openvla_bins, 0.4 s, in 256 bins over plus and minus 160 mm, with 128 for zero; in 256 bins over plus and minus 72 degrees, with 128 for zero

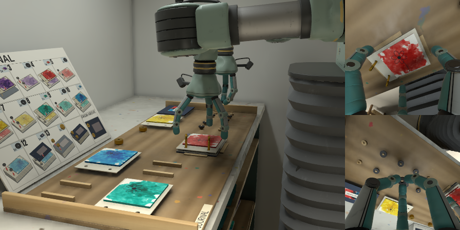R 166 -48 1234, 0 97 23, -31 22 -92, 11, tips 0 -13 145, 11 6 145, -12 7 145. L 83 36 1005, 0 97 23, 32 -22 92, 130, tips 0 73 147, 63 -36 147, -63 -37 147. Base. Camera 325, 0 -97 -23

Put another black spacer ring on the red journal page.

97 144 59 128 128 128 1 128 128 128 128 127 128 127 127 129 102 129 70 128 128 128 233 128 128 128 128 128 128 128 128 128 128 128 128
